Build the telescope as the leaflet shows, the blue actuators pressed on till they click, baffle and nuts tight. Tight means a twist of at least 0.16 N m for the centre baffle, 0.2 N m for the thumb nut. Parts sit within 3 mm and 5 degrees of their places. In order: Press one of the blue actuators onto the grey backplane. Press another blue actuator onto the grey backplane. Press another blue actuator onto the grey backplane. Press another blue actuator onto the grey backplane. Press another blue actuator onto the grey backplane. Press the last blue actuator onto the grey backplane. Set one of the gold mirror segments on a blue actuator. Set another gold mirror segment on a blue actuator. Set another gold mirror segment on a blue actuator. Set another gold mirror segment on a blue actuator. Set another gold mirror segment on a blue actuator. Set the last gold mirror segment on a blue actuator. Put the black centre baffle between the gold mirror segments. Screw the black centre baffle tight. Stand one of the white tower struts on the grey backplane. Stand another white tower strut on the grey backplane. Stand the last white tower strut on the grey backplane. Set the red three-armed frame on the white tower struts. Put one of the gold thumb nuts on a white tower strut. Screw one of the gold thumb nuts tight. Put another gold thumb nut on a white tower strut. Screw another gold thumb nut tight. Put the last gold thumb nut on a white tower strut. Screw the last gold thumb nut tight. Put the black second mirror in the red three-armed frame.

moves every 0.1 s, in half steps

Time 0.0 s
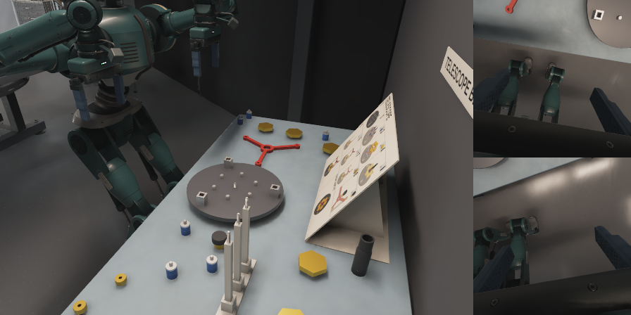C529 R423574441500600500460500408110e353548433 L480569512500600501461501408110e493530583

hold
B501499500
B504496501
B508491501
B512486502
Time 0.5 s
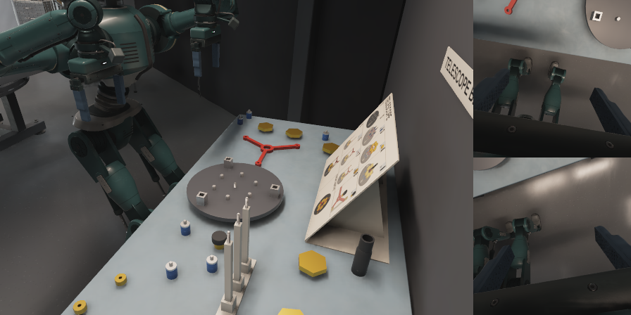C529 R424574439500600500460500408110e354548431 L481569510500600500461500408110e494530581

B515481502
B519477503
B522474503
B525471504
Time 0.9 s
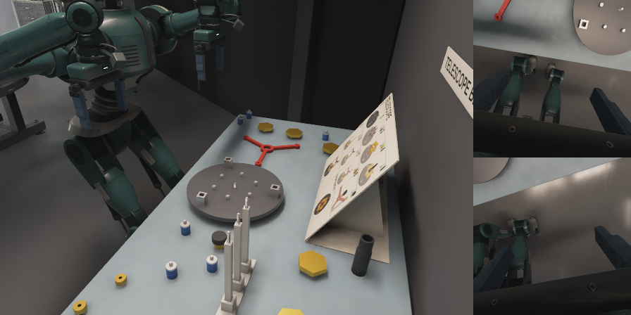C529 R428574428500600500461500408110e359548420 L485569499500600500462501408110e497530571

B527468504
B530465505
B531463505
B532461505
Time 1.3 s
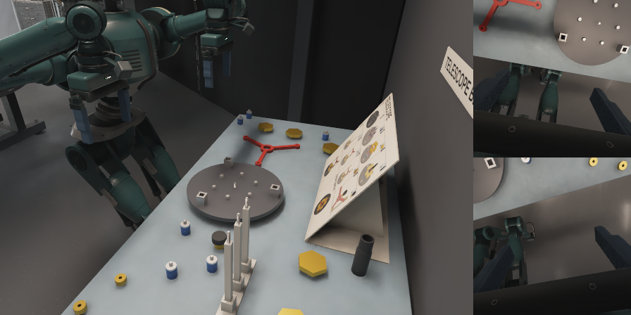C529 R435574411500600500462500407110e366548401 L491569482500600500463501407110e502530554

B532461505
B533461505
B533462505
B532463505
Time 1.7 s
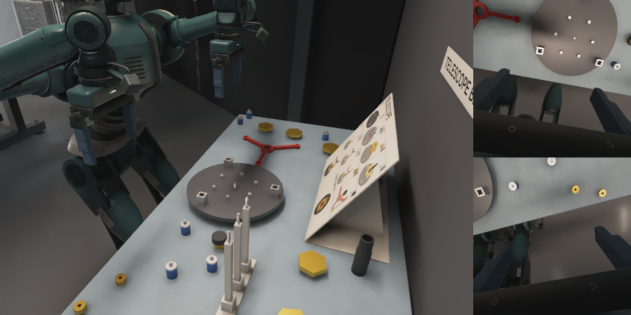C529 R444574391500600500464500407110e375548380 L499569463500600501464501407110e509530535

B531464505
B528466504
B526469504
B524471504
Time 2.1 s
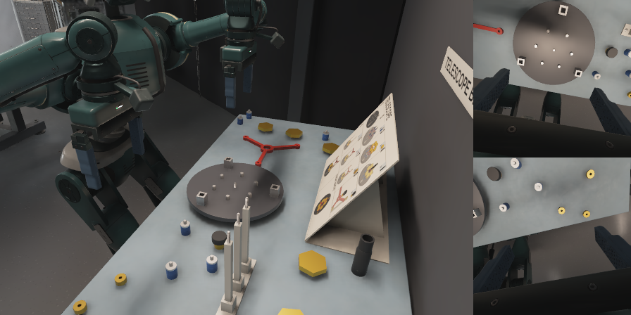C529 R452574373500600500465500406110e383548362 L505569446500600501466501406110e514530519

B522475503
B518479502
B514483502
B510487502
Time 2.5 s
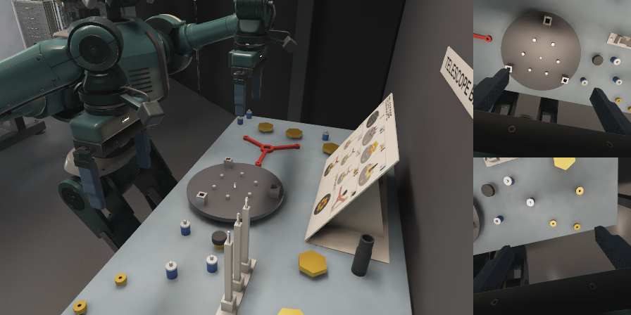C529 R457574362500600501466500406110e388548350 L510569436500600501466501406110e518530508

B507492501
hold
hold
hold
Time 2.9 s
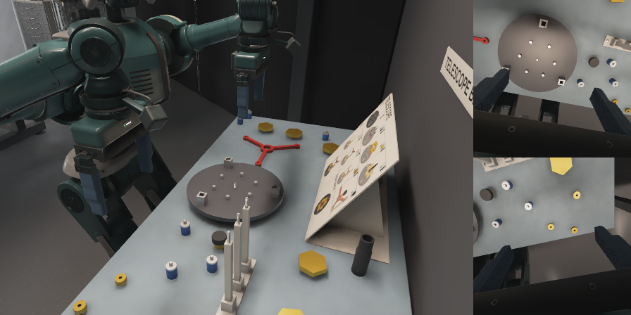C529 R458574359500600500466500406110e389548348 L511569433500600501466501406110e519530506

hold
hold
hold
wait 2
L501500498
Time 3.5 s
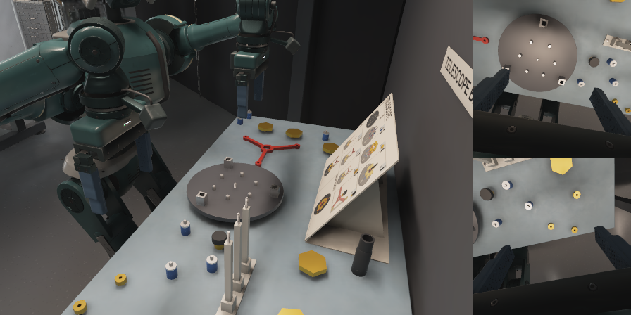C529 R458574360500600500466500406110e389548348 L511569433500600501466501406110e519530506

L503502495496502498500
L508502488492506498500
L514504480486510496500
L517504473483514494500
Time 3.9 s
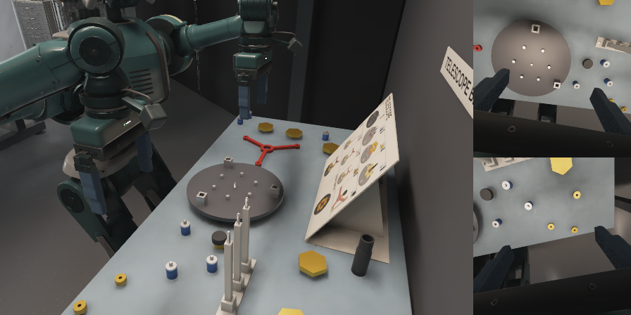C529 R458574360500600500466500406110e389548348 L513570431502600495463496407110e520531506

L520502467479518493500
L526500459474522490500e506506516
L533498453469526486500
L536494451467528480500
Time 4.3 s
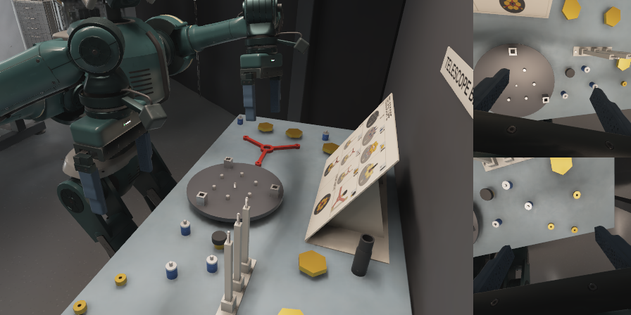C529 R458574360500600500466500406110e389548348 L519570421508596474446482418110e521533508

L538488447464532477500
L542480442461536471500e510518518
L546472442459538464500e509514524
L548464443458540457500e510520522
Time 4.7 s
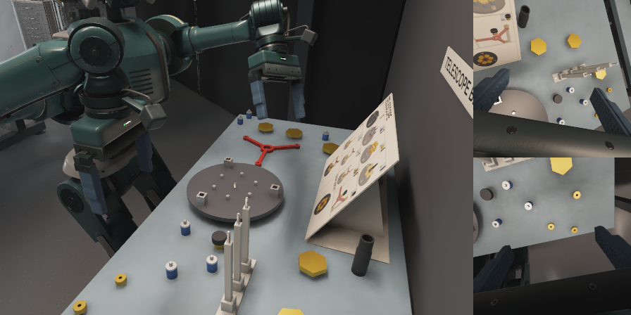C529 R458574360500600500466500406110e389548348 L528565409517582445422477442110e523536512

L545454446457542449500e510522522
L543442449456544442500e510524531
L538432456456544433500
L531426466457542427500
